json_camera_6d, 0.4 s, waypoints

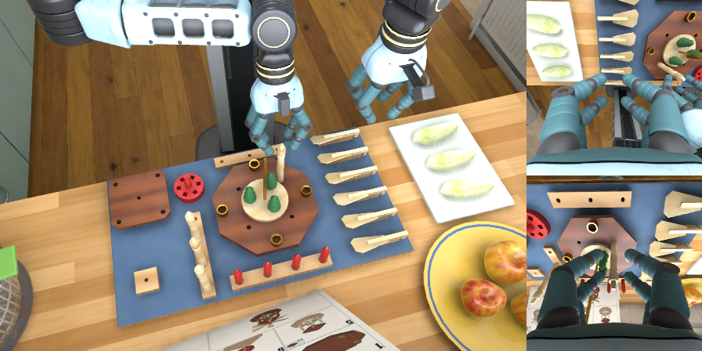R 28 -64 735, 6 70 71, 97 -21 13, 27, tips 19 -22 131, 19 22 131, -19 22 131, -19 -22 131. L 185 -113 657, 0 51 86, -97 22 -13, 20, tips 19 18 131, 19 -18 131, -19 -17 131, -19 18 131. Base. Camera 738, 0 -51 -86
{"right": {"position": [0.028, -0.064, 0.735], "rotation": [-0.243, -0.678, 0.694, 0.968, -0.214, 0.130], "gripper": 0.027, "thumb": [0.019, -0.022, 0.131], "index": [0.019, 0.022, 0.131], "middle": [-0.019, 0.022, 0.131], "ring": [-0.019, -0.022, 0.131]}, "left": {"position": [0.185, -0.113, 0.657], "rotation": [0.252, 0.831, -0.495, -0.968, 0.216, -0.130], "gripper": 0.020, "thumb": [0.019, 0.018, 0.131], "index": [0.019, -0.018, 0.131], "middle": [-0.019, -0.017, 0.131], "ring": [-0.019, 0.018, 0.131]}, "base": [0.000, 0.000, 0.000]}

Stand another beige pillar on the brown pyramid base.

{"right": {"position": [0.023, -0.089, 0.703], "rotation": [-0.242, -0.678, 0.694, 0.968, -0.214, 0.129], "gripper": 0.027, "thumb": [0.019, -0.022, 0.131], "index": [0.019, 0.021, 0.131], "middle": [-0.019, 0.022, 0.131], "ring": [-0.019, -0.022, 0.131]}, "left": {"position": [0.185, -0.113, 0.657], "rotation": [0.252, 0.831, -0.495, -0.968, 0.217, -0.129], "gripper": 0.020, "thumb": [0.019, 0.018, 0.131], "index": [0.019, -0.018, 0.131], "middle": [-0.019, -0.018, 0.131], "ring": [-0.019, 0.018, 0.131]}, "base": [0.000, 0.000, 0.000]}
